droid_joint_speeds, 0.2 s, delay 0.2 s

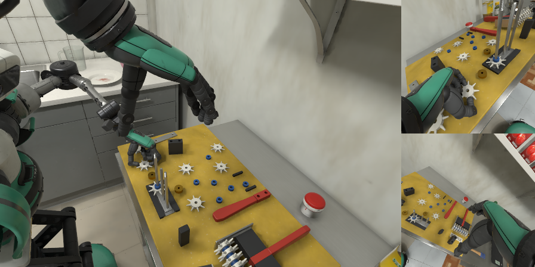R joints 17 130 37 92 -55 89 -155, 394 -302 434, 0 0 -100, 100 0 0, 96, tips 15 -12 123, 21 106 124, 4 106 125, -13 107 122, -28 104 102. L joints 105 51 -97 129 68 -50 71, 424 -4 52, -15 -34 -93, -92 39 0, 18, tips 17 -23 106, 17 -68 107, 6 -44 72, -10 -40 64, -21 -39 58. Torso joints 215. Base. Camera 299 -564 613, 42 69 -59, 87 -49 6

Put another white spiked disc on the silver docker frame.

[0.00, 0.00, 0.00, 0.00, 0.00, 0.00, 0.00, 0.00, 0.000, 0.000, 0.000, 0.000, 0.000, 0.000, 0.000, 0.000, 0.000, 0.000, 0.000, 0.000, 0.000, 0.000, 0.000, 0.03, 0.01, 0.03, -0.01, 0.08, -0.02, -0.04, 0.98, 0.000, 0.000, 0.000, 0.000, 0.006, -0.005, 0.000, 0.000, -0.005, 0.000, 0.002, -0.006, 0.000, 0.000, 0.000, 0.000, 0.000, 0.000, 0.00]
